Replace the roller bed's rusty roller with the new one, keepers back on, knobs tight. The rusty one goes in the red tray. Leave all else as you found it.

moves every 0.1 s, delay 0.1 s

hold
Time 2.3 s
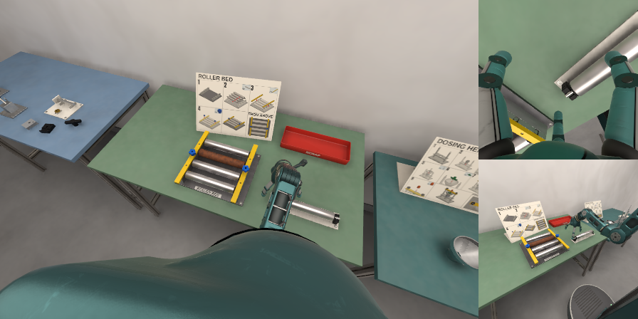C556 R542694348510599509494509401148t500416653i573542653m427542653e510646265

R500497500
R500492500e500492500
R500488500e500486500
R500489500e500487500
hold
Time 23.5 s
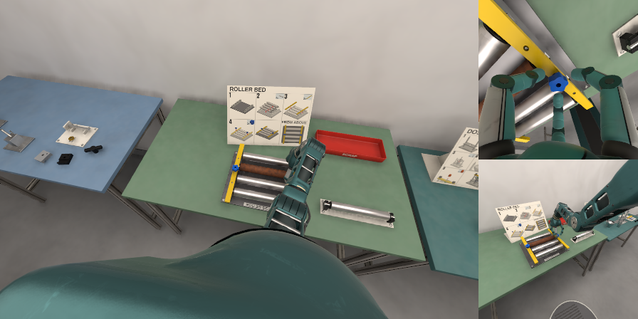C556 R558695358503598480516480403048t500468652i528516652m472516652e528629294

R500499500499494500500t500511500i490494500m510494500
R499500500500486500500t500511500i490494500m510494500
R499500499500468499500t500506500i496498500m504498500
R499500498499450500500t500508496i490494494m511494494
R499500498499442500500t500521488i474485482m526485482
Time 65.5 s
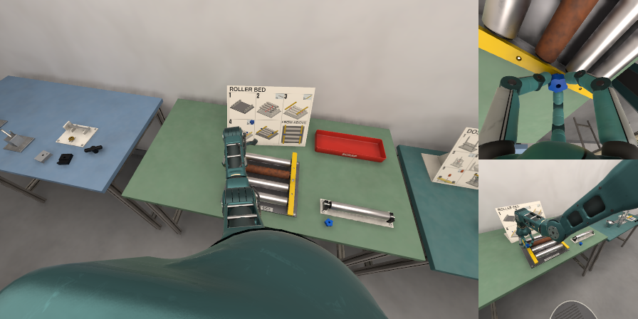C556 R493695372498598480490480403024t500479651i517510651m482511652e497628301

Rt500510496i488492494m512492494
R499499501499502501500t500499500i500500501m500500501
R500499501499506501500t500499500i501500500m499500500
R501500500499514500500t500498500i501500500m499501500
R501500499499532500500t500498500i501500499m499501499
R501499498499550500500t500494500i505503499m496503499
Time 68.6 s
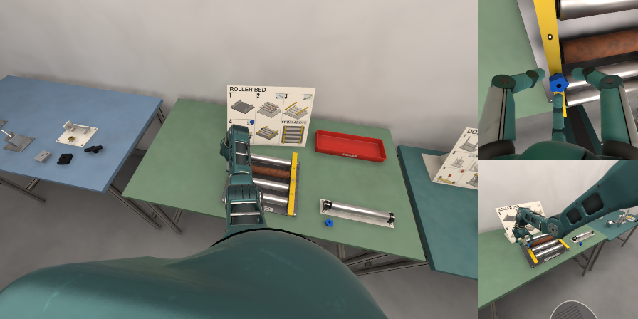C556 R493695372512598484563480425049t500468653i529517653m472516652e500627302

R500500500500500499500
hold
hold
Rt500503500i497498500m501499501
R500500499499498500500t500509500i492496500m506496501
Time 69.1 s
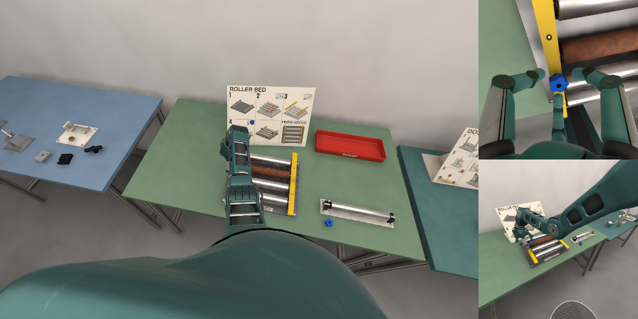C556 R493695372513598484563480425049t500468653i529517653m472516652e499627302

R500500499499493500500t500512500i489494500m510494500
R500500500500486500500t500512500i489494500m511494500
R500500499500468500500t500504499i494496498m506496498
R500500498500450500500t500515492i482489489m518490490
R500500498500442500500t500527483i468481475m532482476
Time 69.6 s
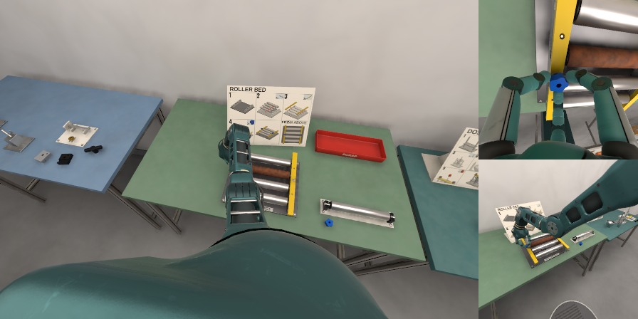C556 R493695372519598490585479453029t500477653i520511653m480511653e500626303

R501499498500441500500t500532480i464479470m535480471
R501499498500441500500t500533478i462478466m537479468
R501498499499441500500i461477466
R502498499499442500500
R502498499500442500500m537478468
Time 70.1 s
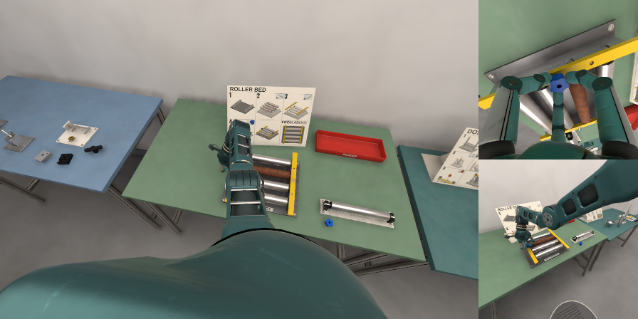C556 R493696371517598512580479556025t500480651i518511651m482510651e500620309

R502498500500441499500
R502498500500441499500
R502498501500441500500
R502498501500441500500
R502498501501441499500
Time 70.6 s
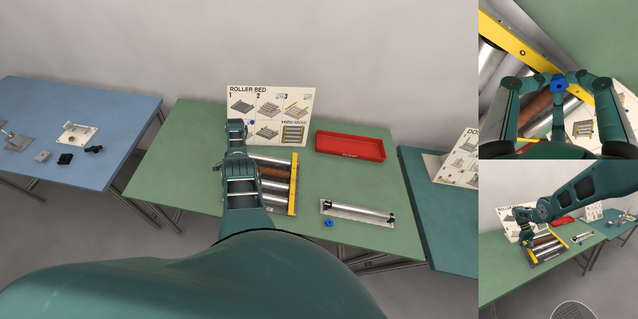C556 R493696371496598520485480597025t500480651i518511652m482510651e498613314

R501498501501441499500
R501498502501442499500
R501498502501442500500
R500498502501441500500
R500498502501441500500
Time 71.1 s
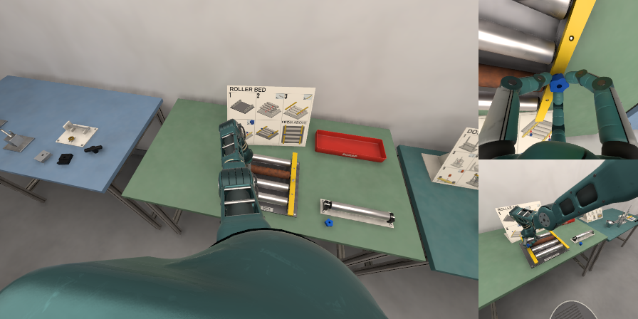C556 R493696371479598506407479529025t500480651i518511652m482510651e495619310

R499498502501441500500
R498498501501441500500
R498498501501441500500t500532480i461477465
R498498501501441501500
R498498500500441501500
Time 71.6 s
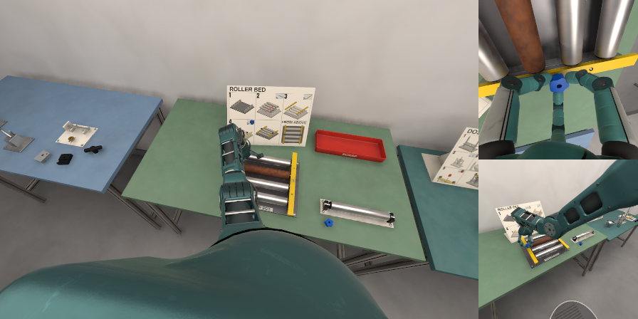C556 R493695371486598484433479428025t500480651i518511651m482510651e496626303

R498498500500446500500
R499499500501466500500
R500498500501488501500
hold
hold
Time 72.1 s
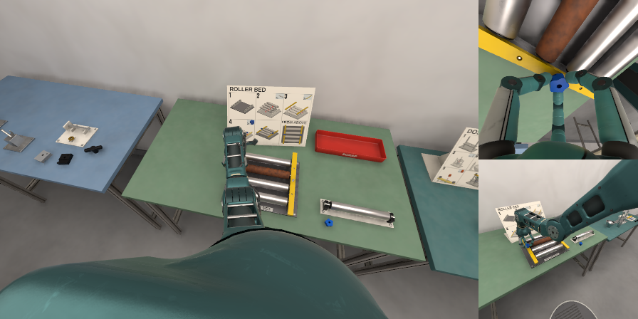C556 R493695372498598480489480403025t500480651i518511651m482510651e497628301

Rt500525486i468481476m530483478
R500498500500502500500t500509496i488493494m512493494
R501499500500506500500t500499500i500500501m500500501
R501499500499513500500t500499500i501500500m499500500
R501498499499531500500t500499500i501501500m499501500
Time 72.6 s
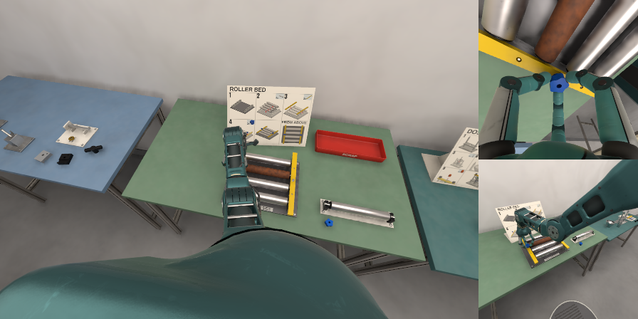C556 R493695372496598480483480404028t500478651i520511652m481511652e498628301

R501499499499549500500t500499499i501501499m499501499
R502499498499557500500t500495499i505503499m495503499
R501499498500559500500t500491500i508504500m492505500
R501499498500560499500t500492501m493504501
R500500498499560499500
